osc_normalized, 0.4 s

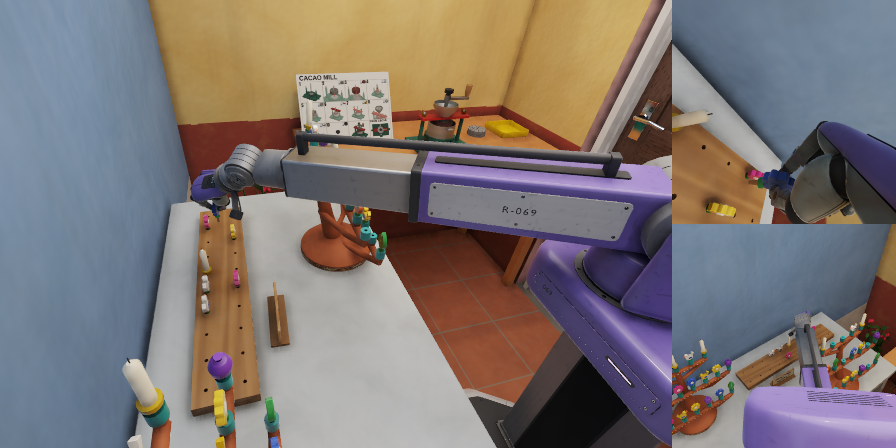R 730 -476 961, -10 -54 -84, 97 -24 4, 0, tips 15 40 121, 16 60 122, 7 32 72, -8 28 65, -17 31 57. Base. Camera 595 299 1468, -17 -78 -60, -98 19 4

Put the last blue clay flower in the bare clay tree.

[-0.322, 0.182, 0.476, -0.004, -0.008, 0.057, 1.00, 0.000, 0.000, 0.000, 0.000, 0.000, 0.000, 0.000, 0.003, -0.009, 0.000, 0.000, 0.000, 0.000, 0.000, 0.000, 0.000, 0.000, 0.000]
